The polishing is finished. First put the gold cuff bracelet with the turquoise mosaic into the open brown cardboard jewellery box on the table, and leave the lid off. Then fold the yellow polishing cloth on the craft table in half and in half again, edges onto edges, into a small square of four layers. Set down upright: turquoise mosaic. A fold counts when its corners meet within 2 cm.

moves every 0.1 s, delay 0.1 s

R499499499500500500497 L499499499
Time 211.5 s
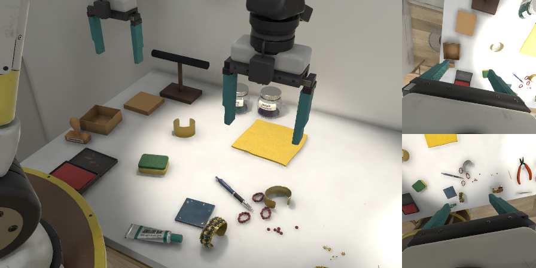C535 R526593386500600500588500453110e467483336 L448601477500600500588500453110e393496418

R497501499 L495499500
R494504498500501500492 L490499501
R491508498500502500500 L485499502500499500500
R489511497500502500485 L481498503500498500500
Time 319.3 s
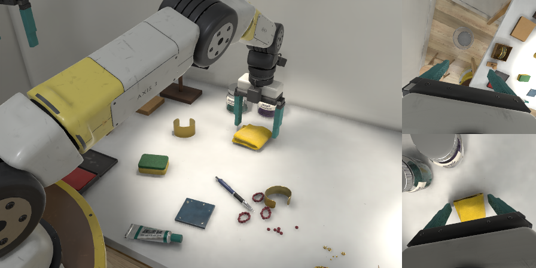C535 R538655473500600500585500447104e498554402 L378596490500600499595500468110e364489412

R499505499
R500504499
R500504499
R500503499
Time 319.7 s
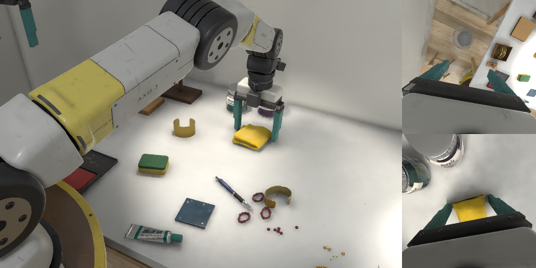C535 R538658474500600500585500447104e498556402 L378596490500600499595500468110e364489412

hold
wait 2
R499499499500500500497
R499498499500500500507
R499498498500500500490
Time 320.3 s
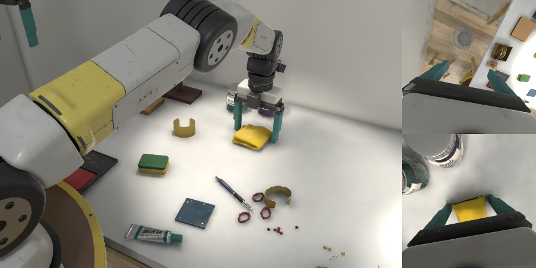C535 R538659474500600500585500447104e498556402 L378596490500600499595500468110e364489412

hold
R500499498500500500496
hold
R500499499501500500493
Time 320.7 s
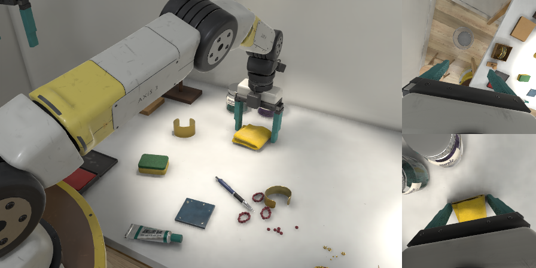C535 R538658473500600500585500447093e498556402 L378596490500600499595500468110e364489412

hold
R499499498500500500493
hold
hold
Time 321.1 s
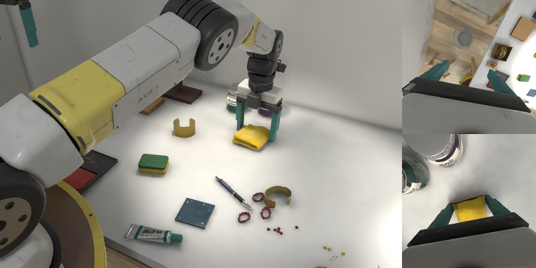C535 R538658473500600500585500447089e498555402 L378596490500600499595500468110e364489412

hold
R499499499500500500497
hold
R499499499500500500497
hold
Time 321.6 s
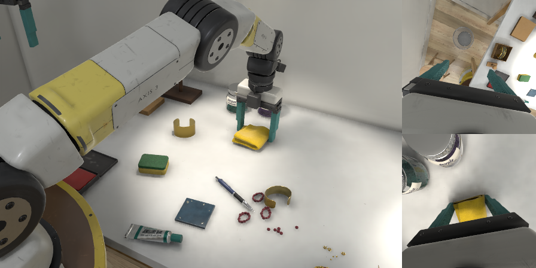C535 R538658473500600500585500447086e498555402 L378596490500600499595500468110e364489412

R500499498500500500497
hold
hold
hold
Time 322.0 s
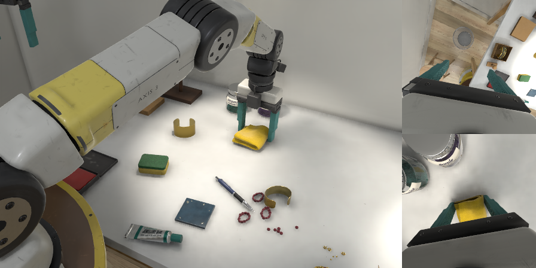C535 R538658473500600500585500447081e498555402 L378596490500600499595500468110e364489412

R499499499500500500508
hold
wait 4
R500499499500500500508
R500498499
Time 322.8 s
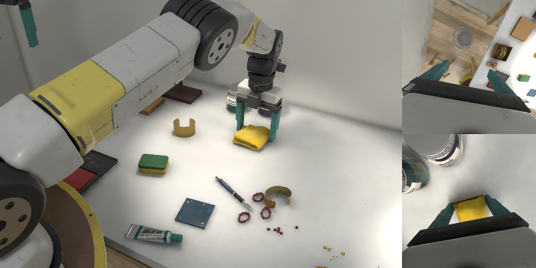C535 R538658473500600500585500447089e498555402 L378596490500600499595500468110e364489412

R499497499501500500506
R500496499
R500495498
R499494498
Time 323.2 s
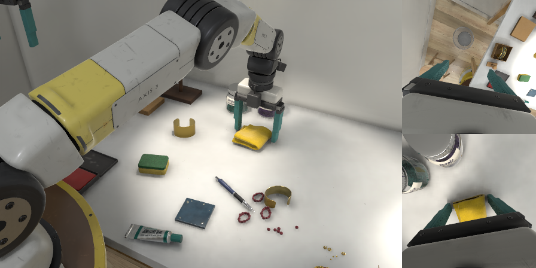C535 R538658473500600501585500447102e499554402 L378596490500600499595500468110e364489412

R499492498
R500490498
R499488498500500500504
R499487499
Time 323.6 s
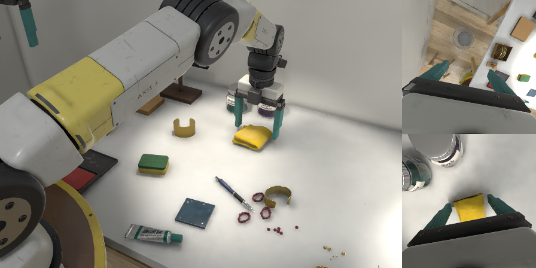C535 R538654473500600501585500447102e498551401 L378596490500600499595500468110e364489412

R499487499
R498488498
R498490498500500500504
R499492498500500500504
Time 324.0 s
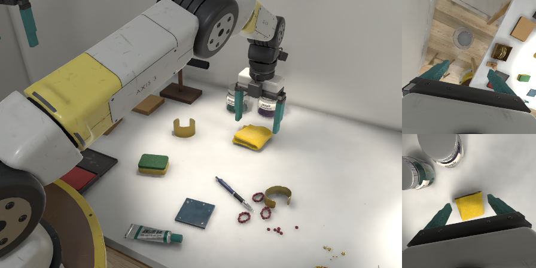C535 R538649473500600501585500447102e498548400 L378596490500600499595500468110e364489412

R499495498500500500504
R499497499500500500504
R499499499500500500497
hold
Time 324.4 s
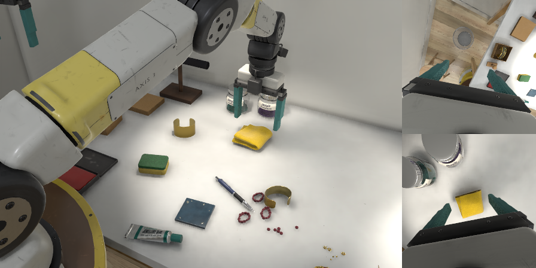C535 R538647472500600501585500447106e498547400 L378596490500600499595500468110e364489412

hold
hold
hold
hold
R500499498500500500493
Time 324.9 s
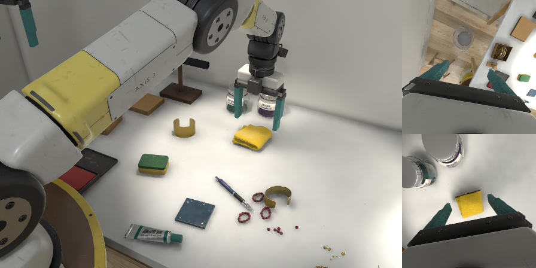C535 R538647472500600500585500447103e498547400 L378596490500600499595500468110e364489412

R501499497500500500481
R503499497500501500500
R505498497500501500484
R505499496500501500500
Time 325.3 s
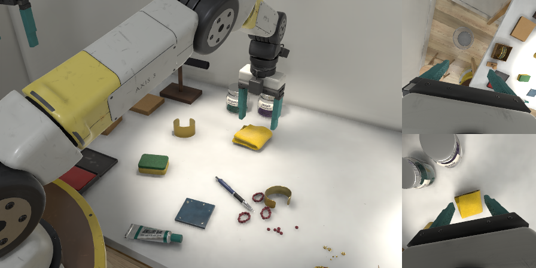C535 R539647472500600500584500446068e498547399 L378596490500600499595500468110e364489412

R505499496500501500483
R506500496500501500500
R507500496500501500484
R506500496500501500500
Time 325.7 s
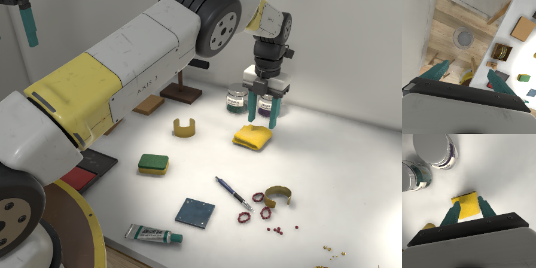C535 R542647470500600500583500445034e499548399 L378596490500600499595500468110e364489412

R506499496500501499483
R506500496500502499500
R507502496500502500492
R506505496
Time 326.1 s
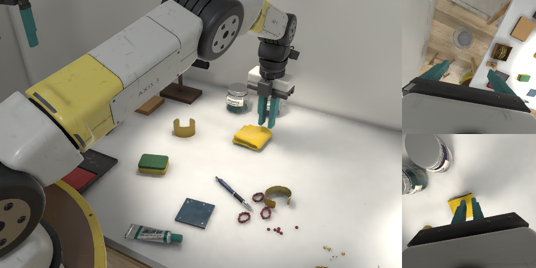C535 R545647469501600500582500443008e500549398 L378596490500600499595500468110e364489412

R505506496
R503506497
R501506498
R500506498
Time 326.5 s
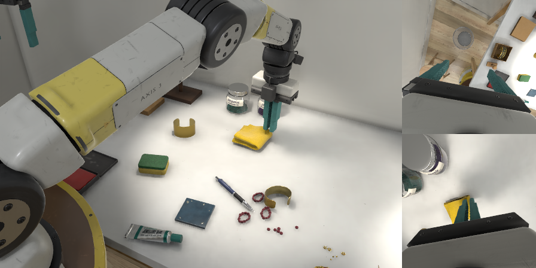C535 R547650468500600500582500443007e501552398 L378596490500600499595500468110e364489412

R500505498501500500503
R500504499501500500503
R499503500500500500503
R498503500500500500503
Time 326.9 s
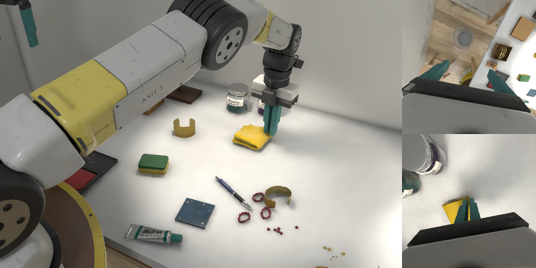C535 R547653468500600500582500442008e502554399 L378596490500600499595500468110e364489412

R499503499500500500503
R500501498500500500496
hold
hold
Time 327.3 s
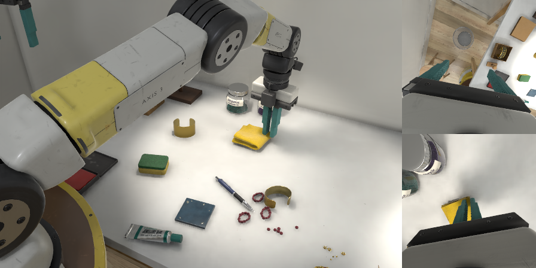C535 R547654468500600500582500442011e502554399 L378596490500600499595500468110e364489412

hold
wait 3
R499499499
R498499500
hold
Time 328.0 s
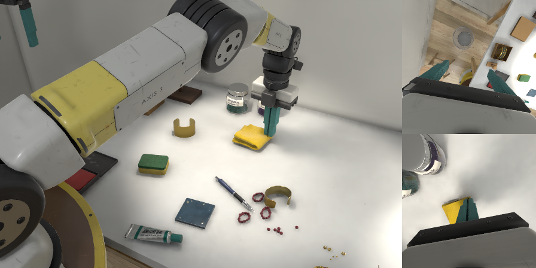C535 R547654468500600500582500442002e502554399 L378596490500600499595500468110e364489412

R497499500
R497499500
R497499500
R497499500
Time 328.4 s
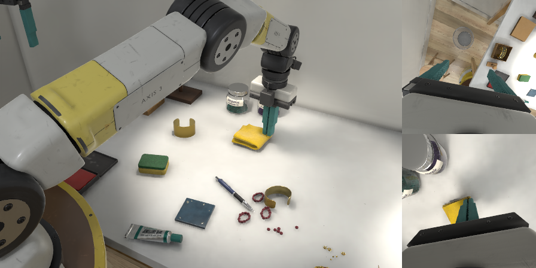C535 R546654469500600500582500443002e501554399 L378596490500600499595500468110e364489412

R497499500
R497499499
R498499499
R498500500
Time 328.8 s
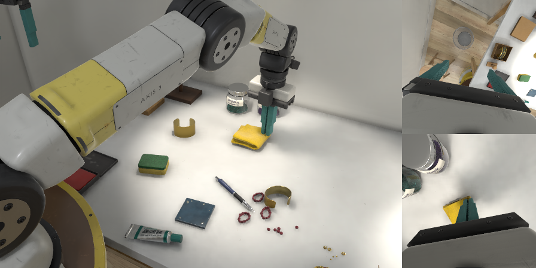C535 R545654469500600500582500442002e501553399 L378596490500600499595500468110e364489412

hold
hold
hold
R499496499
R499492499500500500505
